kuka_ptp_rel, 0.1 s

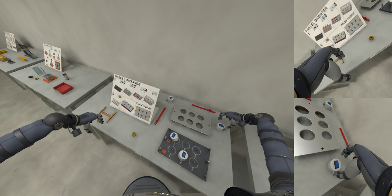R joints 8 46 15 64 68 -63 -48, 484 -589 73, -1 0 -100, 97 23 0, 59, tips 15 11 125, 23 85 125, 6 84 125, -10 40 65, -21 39 59. L joints 13 75 -33 119 65 -44 4, 441 300 163, 0 0 -100, -83 56 0, 62, tips 15 -8 124, 24 -85 125, 6 -85 125, -10 -40 66, -22 -39 59. Torso joints 855. Base. Camera 131 -3 718, 70 -3 -71, -4 -100 0

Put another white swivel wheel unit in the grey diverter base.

R: GRIP(64.6)
R: SET_thumb({thumb_x 0.0, thumb_y -3.7, thumb_z 0.0})
R: SET_index({index_x 0.0, index_y 2.0, index_z 0.0})
R: SET_middle({middle_x 0.0, middle_y 2.0, middle_z 0.4})
L: GRIP(62.7)
